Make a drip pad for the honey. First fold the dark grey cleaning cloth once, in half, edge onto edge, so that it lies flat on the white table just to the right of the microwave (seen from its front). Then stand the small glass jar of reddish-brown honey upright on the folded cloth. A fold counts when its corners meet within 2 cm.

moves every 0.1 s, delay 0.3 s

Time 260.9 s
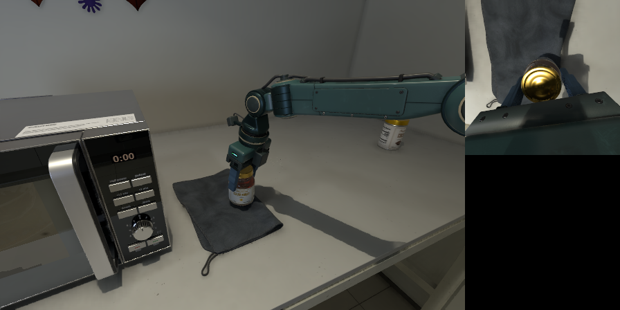C528 R507585374484598514567500575069

R487495499
R486497499
R487498499500499500500
R487500498500498500500
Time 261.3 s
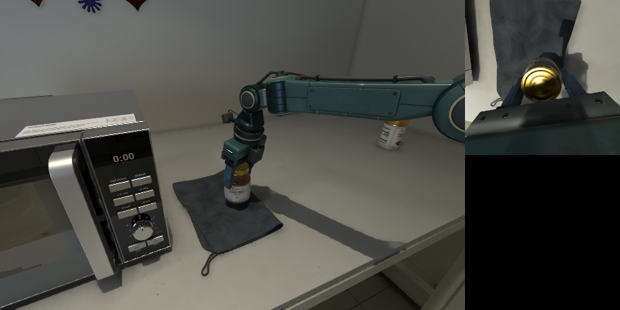C528 R503583374484598514565500576069

R488500498
R488502499500498501500
R490501500
R492502500500499500500
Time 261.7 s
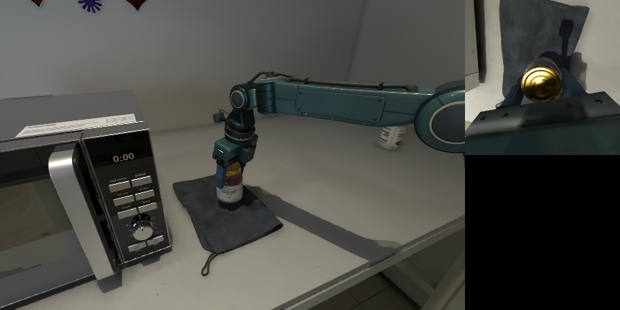C528 R498583373484598513563500577069

R494502499
R496501500
hold
R500498500
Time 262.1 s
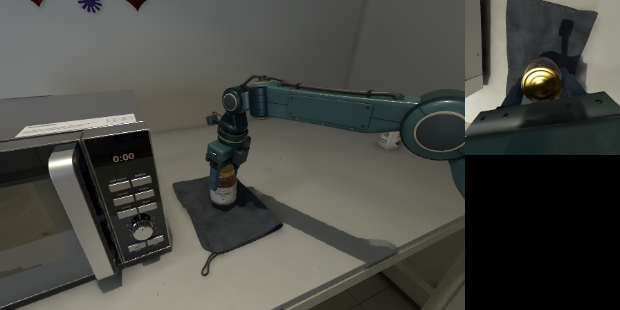C528 R494584373484598513562500578069

hold
hold
R500499500
R500501500
R500502500
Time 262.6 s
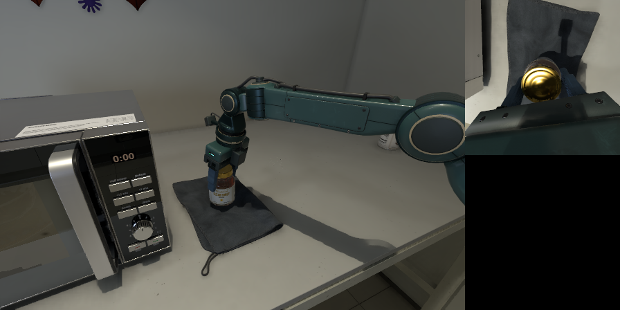C528 R494585373484598513562500578069

R500503500
R500503500
R500504500
R500503500
R500502500
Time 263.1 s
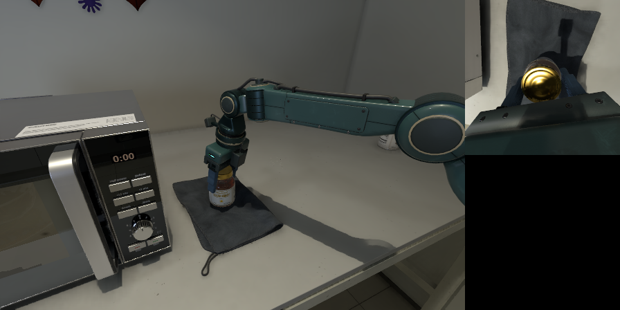C528 R493586373484598513562500578069

R500502499
R500502499
hold
hold
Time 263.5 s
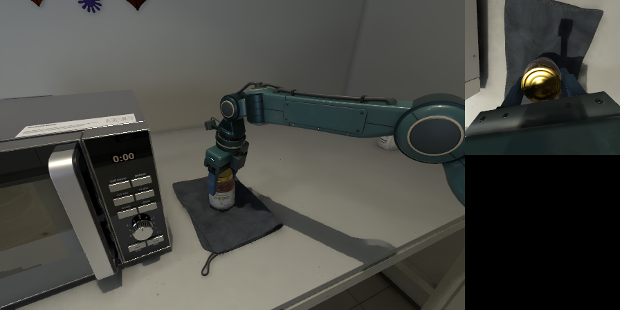C528 R493588373484598513562500578069

R500501500500500500540
R500501500500500500540
R500501500500500500540
R500500500500500500527
hold
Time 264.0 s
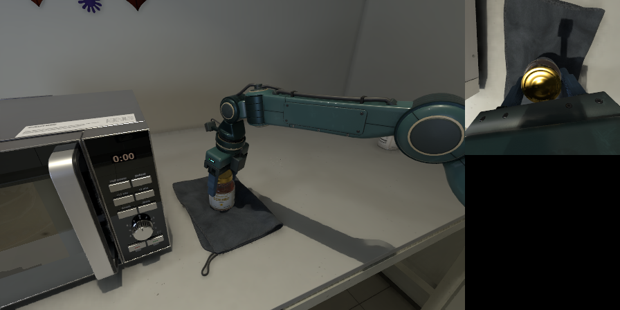C528 R493588373484598513562500578069

hold
R501498499
R502492498
R503485498
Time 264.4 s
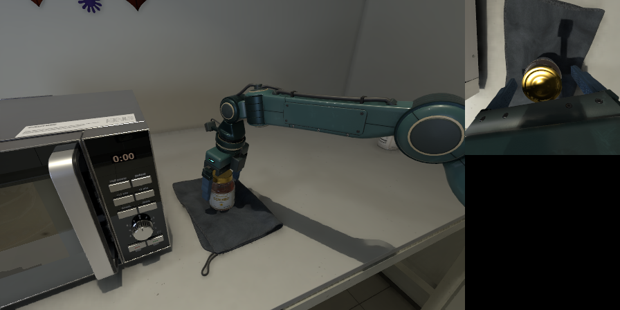C528 R493588373484598513562500578110

R503480498
R504476497500501500500
R505471496
R505469496500501500500
